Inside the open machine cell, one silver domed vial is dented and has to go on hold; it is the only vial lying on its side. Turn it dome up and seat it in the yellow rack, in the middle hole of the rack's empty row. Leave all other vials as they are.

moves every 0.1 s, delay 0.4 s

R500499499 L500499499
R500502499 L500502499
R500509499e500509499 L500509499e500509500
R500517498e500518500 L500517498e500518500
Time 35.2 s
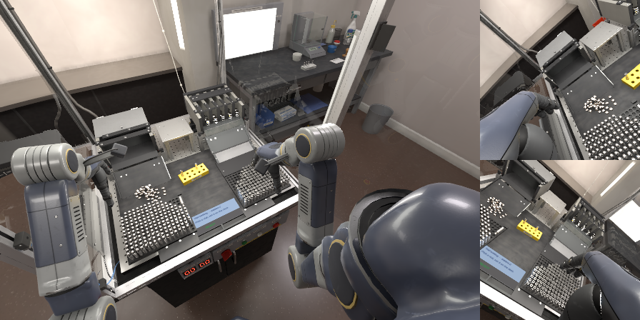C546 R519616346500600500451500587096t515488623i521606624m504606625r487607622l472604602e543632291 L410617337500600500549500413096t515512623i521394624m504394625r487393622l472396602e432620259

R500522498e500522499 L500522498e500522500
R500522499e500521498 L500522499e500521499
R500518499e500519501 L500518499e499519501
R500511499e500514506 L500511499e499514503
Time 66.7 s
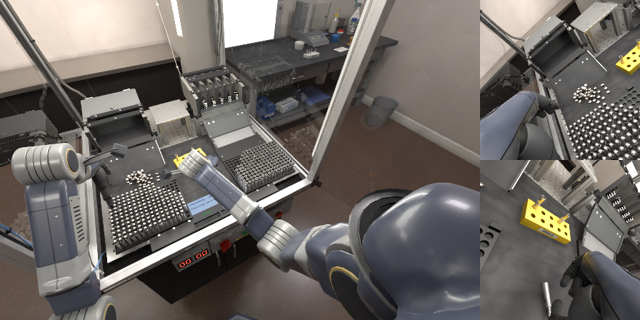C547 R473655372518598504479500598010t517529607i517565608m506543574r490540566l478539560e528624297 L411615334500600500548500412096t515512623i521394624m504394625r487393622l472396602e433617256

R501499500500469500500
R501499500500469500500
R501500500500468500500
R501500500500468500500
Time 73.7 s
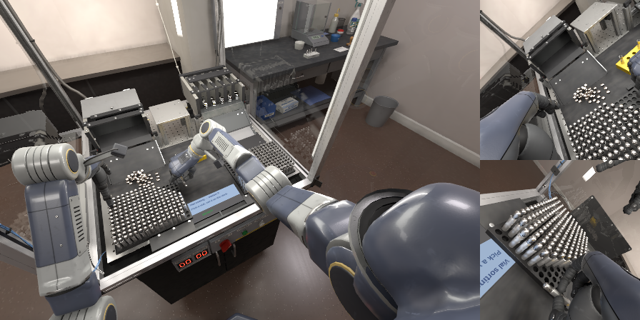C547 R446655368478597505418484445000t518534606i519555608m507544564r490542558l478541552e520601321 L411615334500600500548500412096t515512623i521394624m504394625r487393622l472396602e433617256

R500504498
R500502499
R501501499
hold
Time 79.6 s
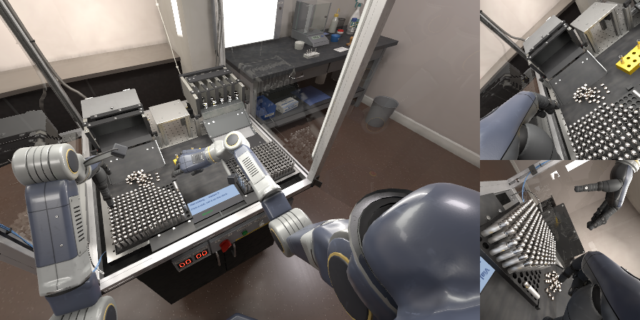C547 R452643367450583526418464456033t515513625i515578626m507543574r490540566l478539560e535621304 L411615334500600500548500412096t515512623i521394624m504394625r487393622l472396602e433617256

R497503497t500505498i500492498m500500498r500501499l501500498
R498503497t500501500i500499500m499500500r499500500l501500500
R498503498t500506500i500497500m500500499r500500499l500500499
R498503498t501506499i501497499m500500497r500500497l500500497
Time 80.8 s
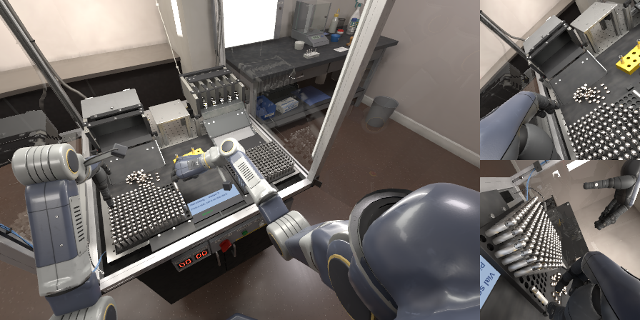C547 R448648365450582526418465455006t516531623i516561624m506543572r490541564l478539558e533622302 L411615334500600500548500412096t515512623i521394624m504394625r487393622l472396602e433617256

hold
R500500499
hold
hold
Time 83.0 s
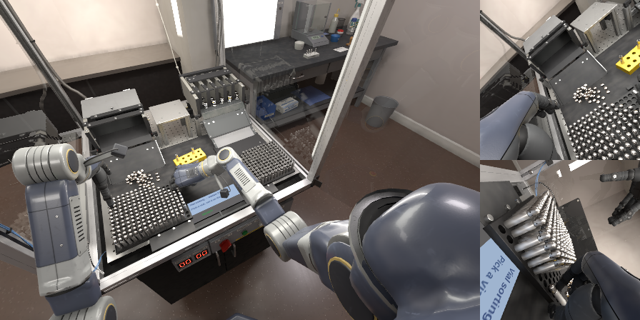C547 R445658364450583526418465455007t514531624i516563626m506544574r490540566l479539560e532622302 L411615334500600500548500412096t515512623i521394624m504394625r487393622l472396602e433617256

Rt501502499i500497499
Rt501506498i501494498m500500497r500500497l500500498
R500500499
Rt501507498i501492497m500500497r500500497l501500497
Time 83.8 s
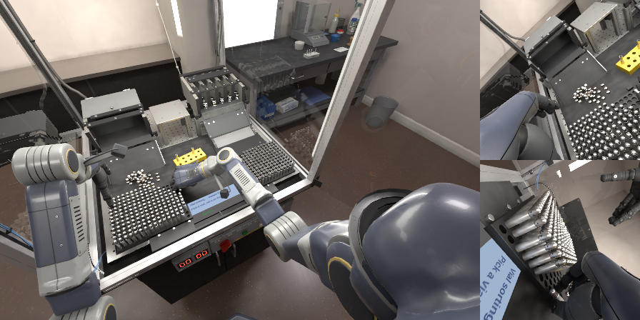C547 R445658364450583526418464455000t514536624i516558626m506544572r490540564l478539558e532622301 L411615334500600500548500412096t515512623i521394624m504394625r487393622l472396602e433617256

Rm500500498r500501498l500501498
hold
R500499499
R501498499
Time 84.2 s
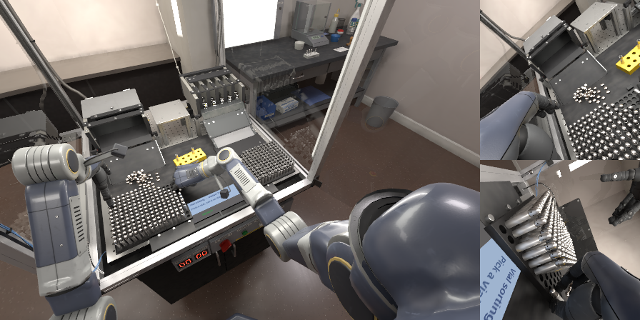C547 R445658364450582526418464455000t514536624i516558626m507544568r490540561l479539555e532622302 L411615334500600500548500412096t515512623i521394624m504394625r487393622l472396602e433617256

R501495500
R502493500
R502491500t501505499i501495498r499501500
R503490500l500500501
R503492500m500500501r500501501
R501496500i501496499r500500501
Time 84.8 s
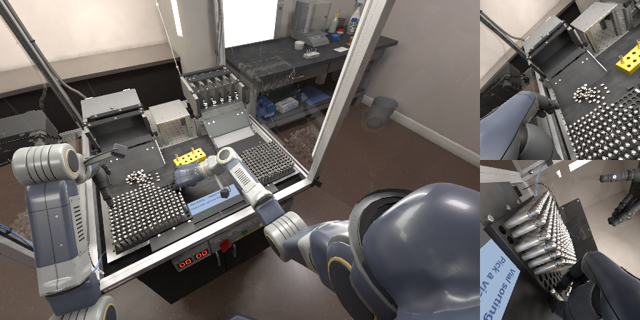C547 R445657364450583526418464455000t514536624i516557626m507544567r490541559l479541554e532622301 L411615334500600500548500412096t515512623i521394624m504394625r487393622l472396602e433617256

hold
hold
hold
R501496499498503502500
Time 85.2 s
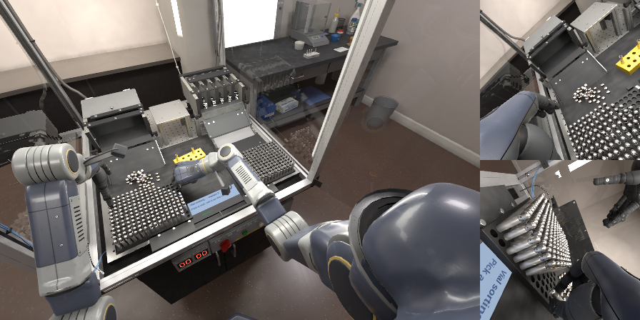C547 R446654365450583526418464455000t515536624i516557625m507544567r490541559l478541554e532622302 L411615334500600500548500412096t515512623i521394624m504394625r487393622l472396602e433617256

R501493500496506505500
R502490501494509507500
R502487501492512509500
R502487502491513510500
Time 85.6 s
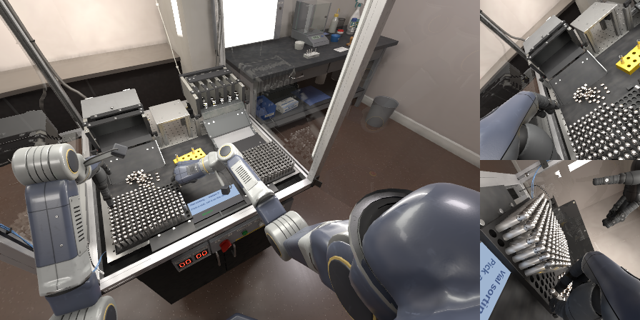C547 R446654365450583526418464455000t515537624i516557626m507544568r490541560l478541555e532622302 L411615334500600500548500412096t515512623i521394624m504394625r487393622l472396602e433617256

R502488502491513510500
R502488503491514510500
R502488504491513510500
R503489505491513509500
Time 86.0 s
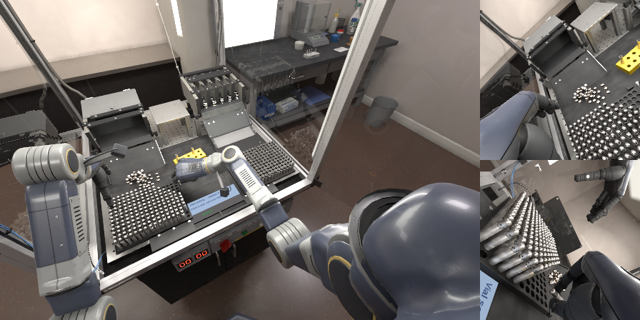C547 R447649365445580525417453470000t515537624i516557626m507544568r490541560l478541555e533625297 L411615334500600500548500412096t515512623i521394624m504394625r487393622l472396602e433617256

R504489506491513509500
R504490506491513510500
R504491507491513510500
R503492507492513510500
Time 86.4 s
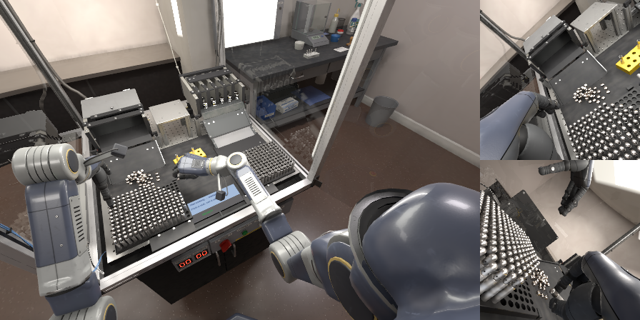C547 R447644367439575526422438494000t515537624i516557626m507544568r490541560l478541555e534628291 L411615334500600500548500412096t515512623i521394624m504394625r487393622l472396602e433617256

R503492508492513510500
R504493508491514509500
R504493508491514509500
R505494508491513510500
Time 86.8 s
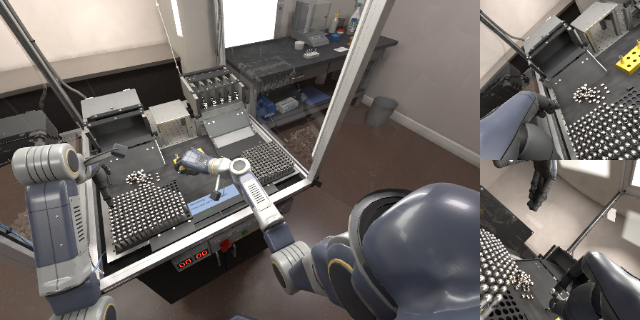C547 R449640371434569528433428519000t515537624i516557626m507544568r490541560l478541555e535630286 L411615334500600500548500412096t515512623i521394624m504394625r487393622l472396602e433617256

R504495509491513510500
R504497509492513510500
R504498508492513509500
R504498509491514509500
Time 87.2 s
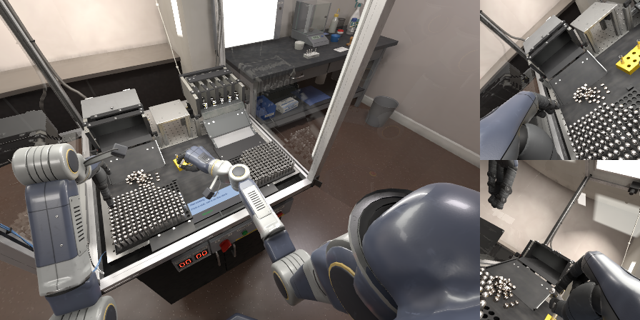C547 R450637375431564534450424541000t515537624i516557626m507544568r490541560l478541555e535631281 L411615334500600500548500412096t515512623i521394624m504394625r487393622l472396602e433617256

R504498509491513510500
R504500508491513510500
R504501508491513509500
R504502508491513509500e492500498
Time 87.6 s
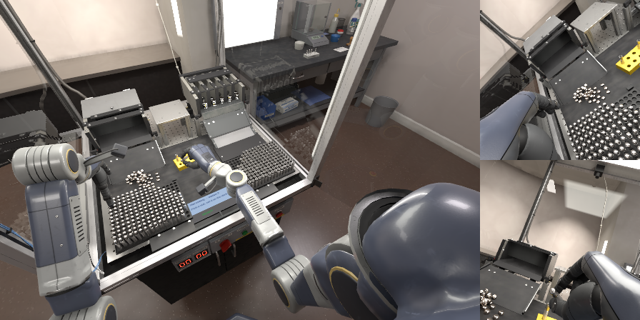C547 R452636380429558539472425560000t515537624i516557626m507544568r490541560l478541555e535632278 L411615334500600500548500412096t515512623i521394624m504394625r487393622l472396602e433617256

R503502508491514509500e489499498
R502504507491514509500
R503505507491513510500
R503506506492513510500
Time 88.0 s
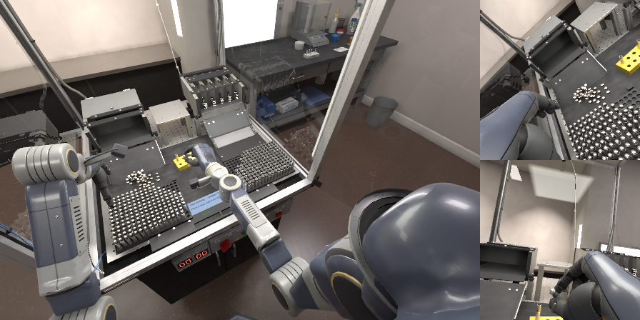C547 R454636384429554546496432573000t515537624i516557626m507544568r490541560l478541555e534632277 L411615334500600500548500412096t515512623i521394624m504394625r487393622l472396602e433617256

R503507505491513509500
R502509505491513509500
R502510505491513509500
R501509503492511508500
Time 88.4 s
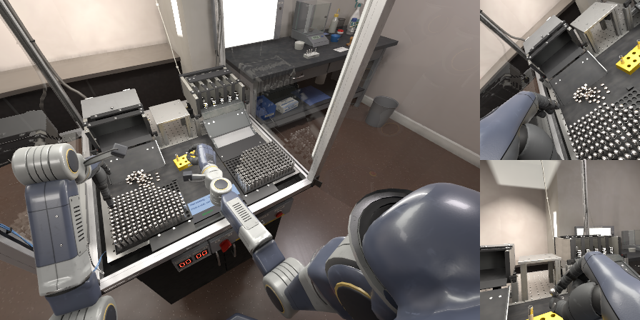C547 R455638388431550553521445580000t515537624i516557626m507544568r490541560l478541555e530631277 L411615334500600500548500412096t515512623i521394624m504394625r487393622l472396602e433617256

R501508502494509507500
R501507501495507505500
R501504501497505503500
R501502500498503501500
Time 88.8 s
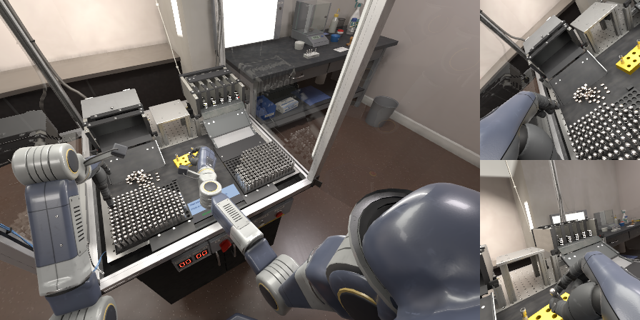C547 R456642391436548559545461580000t515537624i516557626m507544568r490541560l478541555e526630278 L411615334500600500548500412096t515512623i521394624m504394625r487393622l472396602e433617256

hold
hold
R495499504
R490500508501500500500
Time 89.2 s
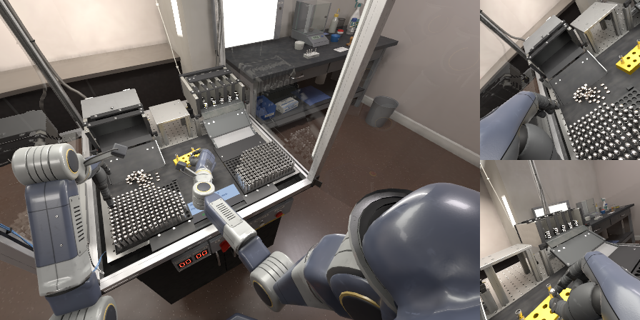C547 R456645392438548563556471577000t515537624i516557626m507544568r490541560l478541555e523629279 L411615334500600500548500412096t515512623i521394624m504394625r487393622l472396602e433617256

R488502510
R489504509
R493504506
R496504503501499500500
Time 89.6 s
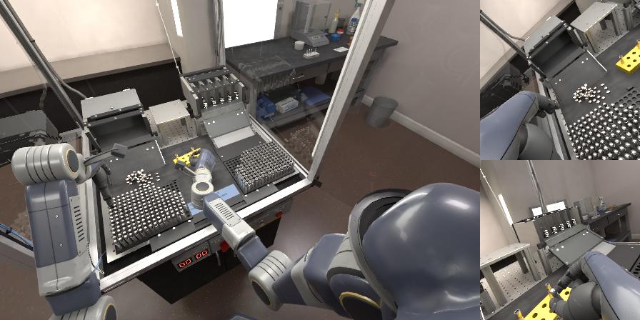C547 R456645393439548563557471577000t515537624i516557626m507544568r490541560l478541555e522629280 L411615334500600500548500412096t515512623i521394624m504394625r487393622l472396602e433617256

R498504501
R500503499
R500502498
hold
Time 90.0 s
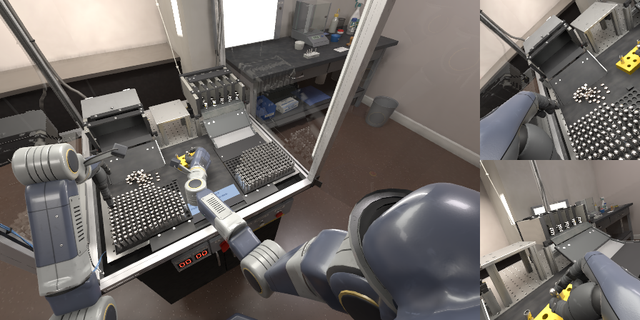C547 R451647397439548563557471577000t515537624i516557626m507544568r490541560l478541555e518626285 L411615334500600500548500412096t515512623i521394624m504394625r487393622l472396602e433617256

R500500498
R499500497
hold
R500500498499501501500
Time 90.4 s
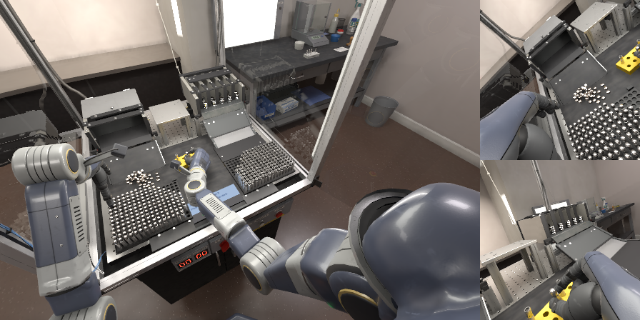C547 R450649397438547563556470577000t515537624i516557626m507544568r490541560l478541555e517626286 L411615334500600500548500412096t515512623i521394624m504394625r487393622l472396602e433617256

R501499500496501503500
R502498501493500505500
R502498501
hold
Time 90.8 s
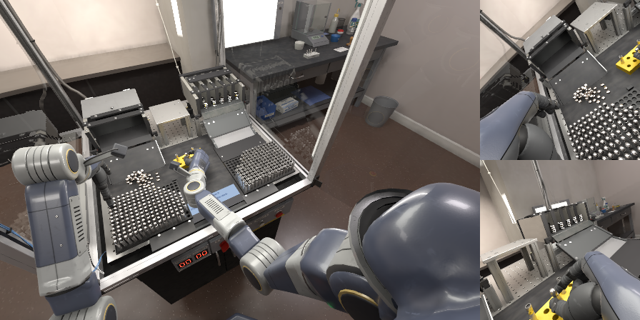C547 R450649397439547563556470577000t515537624i516557626m507544568r490541560l478541555e517626286 L411615334500600500548500412096t515512623i521394624m504394625r487393622l472396602e433617256

hold
R503500501494500504500
R504500503489500508500
R504499504488500509500
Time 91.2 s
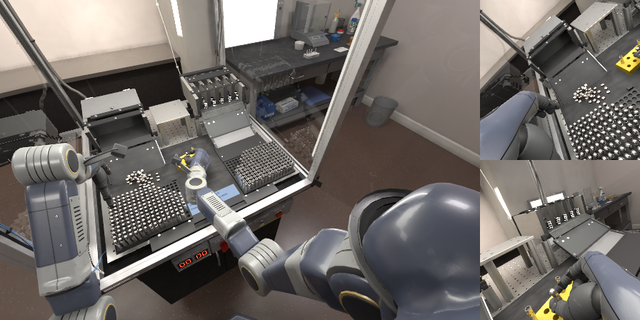C547 R450649397437548560558478578000t515537624i516557626m507544568r490541560l478541555e516625285 L411615334500600500548500412096t515512623i521394624m504394625r487393622l472396602e433617256

R504500504489500508500
R502499502493499506500
R502500500
R501500499499500501500
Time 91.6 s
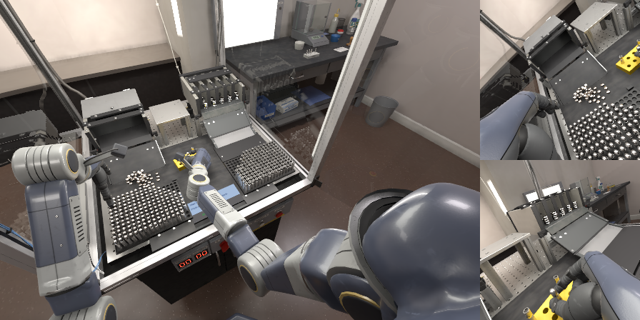C547 R451649398434549556559489580000t515537624i516557626m507544568r490541560l478541555e516625285 L411615334500600500548500412096t515512623i521394624m504394625r487393622l472396602e433617256

hold
hold
hold
R501500500
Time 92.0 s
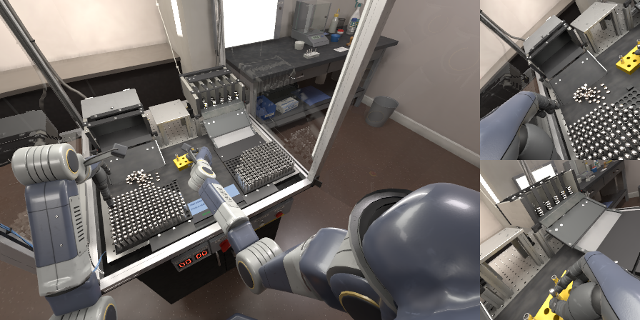C547 R452650399429549550559503581000t515537624i516557626m507544568r490541560l478541555e515625286 L411615334500600500548500412096t515512623i521394624m504394625r487393622l472396602e433617256

R501502500499500501500
R501504500
R501505500
R501504499
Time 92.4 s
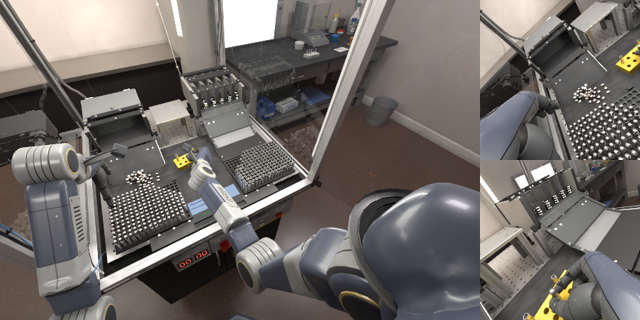C547 R451650399429549550559503581000t515537624i516557626m507544568r490541560l478541555e515625286 L411615334500600500548500412096t515512623i521394624m504394625r487393622l472396602e433617256

R501503499
R501502499
hold
R501500499
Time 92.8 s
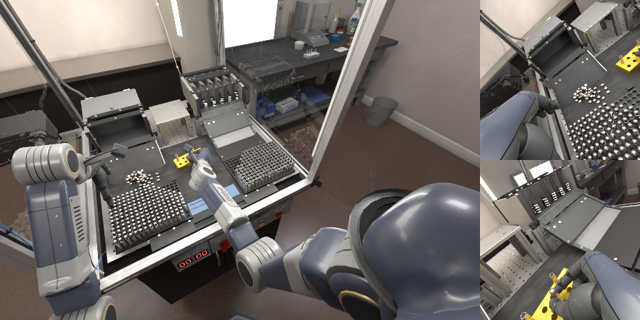C547 R452652399428549550559505581000t515537624i516557626m507544568r490541560l478541555e515624286 L411615334500600500548500412096t515512623i521394624m504394625r487393622l472396602e433617256

hold
hold
hold
hold
Rt501502499i500497499
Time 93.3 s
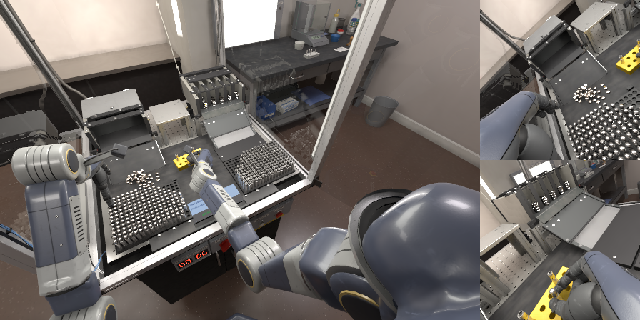C547 R452653399428549550559504581000t515537624i516557626m507544568r490541560l478541555e515624286 L411615334500600500548500412096t515512623i521394624m504394625r487393622l472396602e433617256

Rt500501500i500499500
Rt500499500i500501500
Rt500498500i500503500
Rt500496500i500504500
Rt500494500i499506500m500500501r500500501l500500501
Rt500493500i499507500m500500502r500500502l500499502
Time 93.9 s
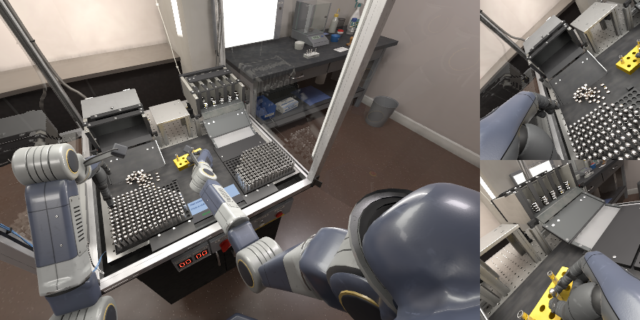C547 R452653399428549550559505581000t515536624i516558626m507544568r490541560l478541555e515624286 L411615334500600500548500412096t515512623i521394624m504394625r487393622l472396602e433617256

Rr500500503l501498503
Rt500497500m500500502l501499503
Rm500500502r500500502
Rm500500502r500500502l500500502
